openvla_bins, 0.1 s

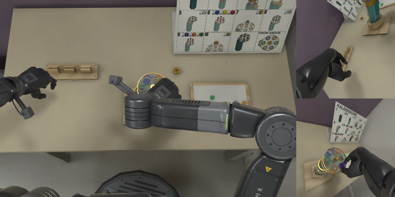R 34 -3 923, -4 26 97, 69 -69 21, 4, tips 16 35 124, 15 62 125, 7 45 63, -10 43 56, -22 42 51. L -333 -25 1015, -2 30 95, -65 72 -24, 13, tips 15 -27 125, 15 -67 125, 7 -44 74, -10 -40 66, -21 -39 60. Base. Camera 1091, 1 -31 -95

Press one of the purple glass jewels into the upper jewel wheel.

128 128 129 128 128 128 0 128 126 130 128 132 129 128 128 129 128 128 128 128 128 129 128 128 128 128 128 128 34 128 128 128 128 128 128 128 128 128 128 128 128 128 128 128 128 128 128
